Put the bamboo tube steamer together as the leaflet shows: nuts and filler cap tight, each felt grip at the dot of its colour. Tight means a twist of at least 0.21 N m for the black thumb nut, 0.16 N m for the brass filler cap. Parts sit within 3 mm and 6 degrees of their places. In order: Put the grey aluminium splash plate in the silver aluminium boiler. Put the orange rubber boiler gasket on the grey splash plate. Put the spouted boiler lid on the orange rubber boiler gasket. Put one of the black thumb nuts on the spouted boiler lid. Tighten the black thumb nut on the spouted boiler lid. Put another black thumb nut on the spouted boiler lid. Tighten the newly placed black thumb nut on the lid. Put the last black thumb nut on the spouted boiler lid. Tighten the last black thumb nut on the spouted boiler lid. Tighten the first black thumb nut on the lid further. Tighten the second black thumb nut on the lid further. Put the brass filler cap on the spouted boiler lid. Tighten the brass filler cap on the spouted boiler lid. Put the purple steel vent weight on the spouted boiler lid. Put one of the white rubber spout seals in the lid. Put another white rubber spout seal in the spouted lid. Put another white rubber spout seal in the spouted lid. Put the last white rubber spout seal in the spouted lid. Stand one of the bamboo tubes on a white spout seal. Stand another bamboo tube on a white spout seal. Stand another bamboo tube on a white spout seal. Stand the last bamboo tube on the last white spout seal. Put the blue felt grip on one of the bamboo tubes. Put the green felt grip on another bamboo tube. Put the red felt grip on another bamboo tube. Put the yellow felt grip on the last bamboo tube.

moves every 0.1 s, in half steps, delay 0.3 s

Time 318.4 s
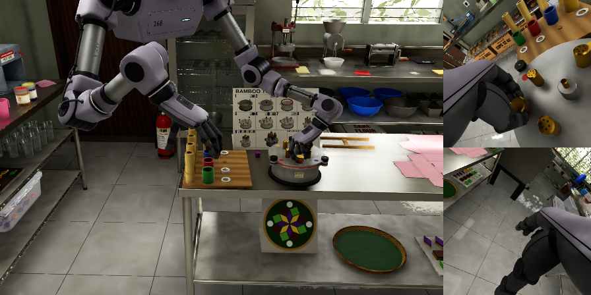C525 R483598457500600500599500489096t515488623i526605624m505606625r484606622l460602603e403591499 L577671591501600499599499511024t515473624i522434625m505433625r488457556l472460551e533593620

L497500496t499487497m500506498
hold
Lt500490498i500505499m500505499
L497502496t500496499i500502499m500502499
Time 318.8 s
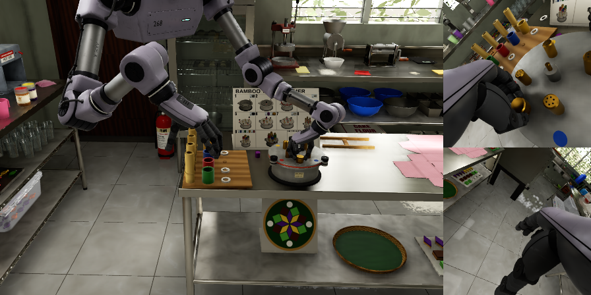C525 R483598457500600500599500489096t515488623i526605624m505606625r484606622l460602603e403591499 L577670591500600499596500472025t515474624i522434625m505434625r488457556l472460551e533590608

L497502496500496500500t501500500i500499500m500500499
L497496496500494500500t500501500m500499500
L497490496499488502500i500499500m500499500
L499490497500454500500t499501500i500499500m500499500
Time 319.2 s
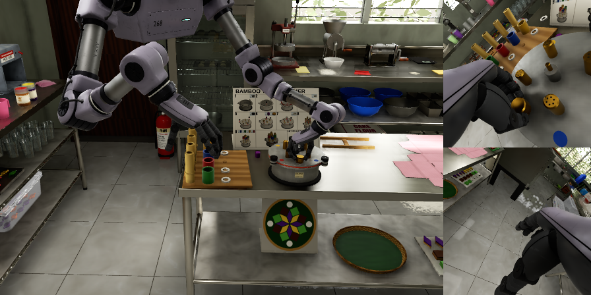C525 R483598457500600500599500489096t515488623i526605624m505606625r484606622l460602603e403591499 L577671591500600499596500472026t515475624i522434625m505433625r488457556l472460551e533590608

L502496501500416500500t500502500i500497500m500497500
L500500504500396500500t500505499i501494500m500495500r500501503l500501502
L501500503498392499500t500504500r500502506l501502505
L499500502497392501500t500502500i500497500m500497500r500503507l501502506
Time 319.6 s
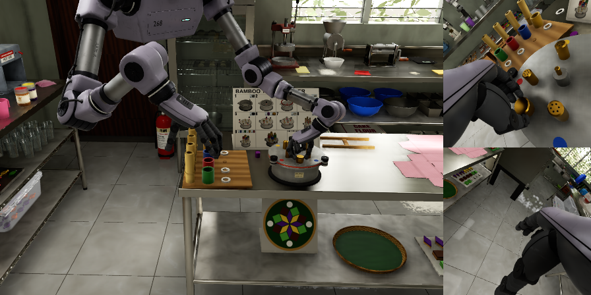C525 R483598457500600500599500489096t515488623i526605624m505606625r484606622l460602603e403591499 L577669590501600500600499505031t515477625i522431625m505432625r488457556l472460551e533592615

L499500502497390501500r500501506l500501505
L500500500497390501500r500500504l500500504
L498500499496390498500r500500503l500500502
L498500499496390498500m500499500
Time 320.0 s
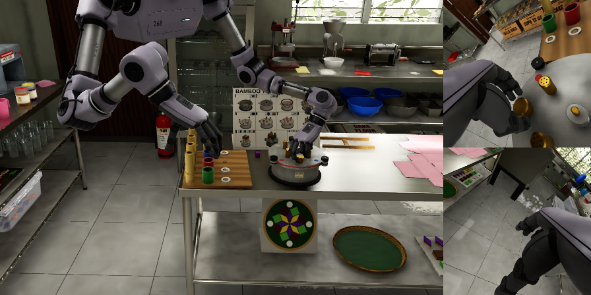C525 R483598457500600500599500489096t515488623i526605624m505606625r484606622l460602603e402591499 L577669591501600501575499566039t515481624i523426625m505427625r489460562l473462556e529596632

L497500501498392499500
L501500498498392499500
L501500498499392497500
L500500500499390497500l500500501
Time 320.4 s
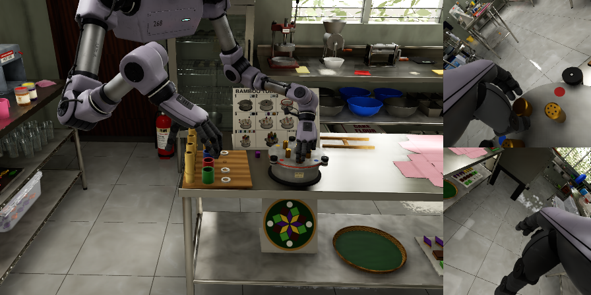C525 R483598457500600500599500489096t515488623i526605624m505606625r484606622l460602603e402591499 L577669591500600502496498600039t515480624i523426625m505426625r489460566l473462559e512599654

L498500499500392496500
L498500499500390496500
L499500497502392496500
L501498498502392496500
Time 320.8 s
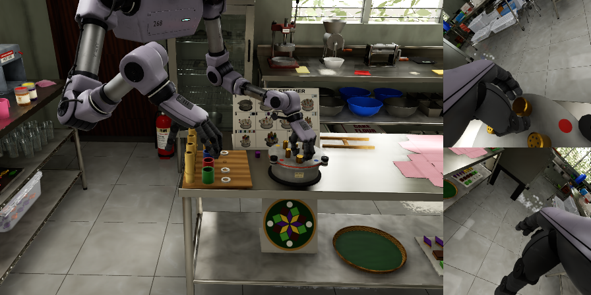C525 R483598457500600500599500489096t515488623i526605624m505606625r484606622l460602603e403591499 L577669591499600501427498568039t515480624i523426625m505426625r489460566l473462560e493604649

L504498497502390496500
L501500498501392498500
L501498498503392499500
L501498498503394499500
